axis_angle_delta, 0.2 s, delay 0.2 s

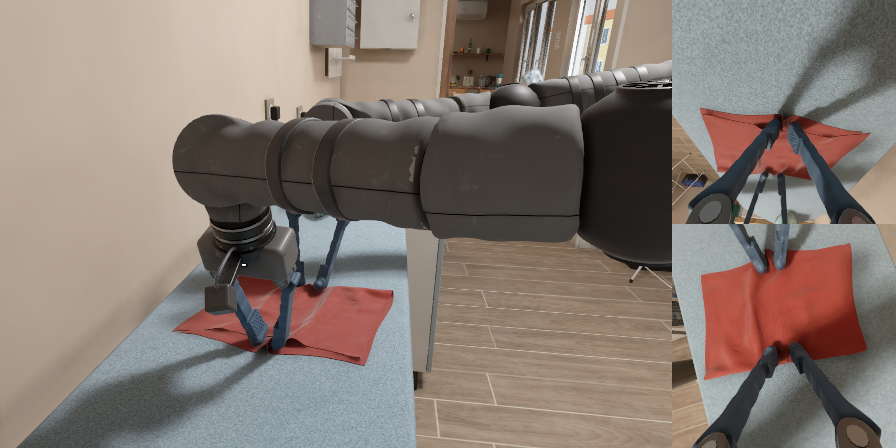R 689 47 898, 1 40 -92, 100 -1 0, 20. L 692 203 897, 0 -31 -95, 100 0 0, 13. Camera 479 666 1223, 25 -91 -33, -96 -27 2

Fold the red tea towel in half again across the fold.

right position: 0.0 0.1 -0.5; gripper: 0.8
left position: 0.0 0.0 -0.5; rotation: 0.13 0.81 0.58 0.6; gripper: 0.8
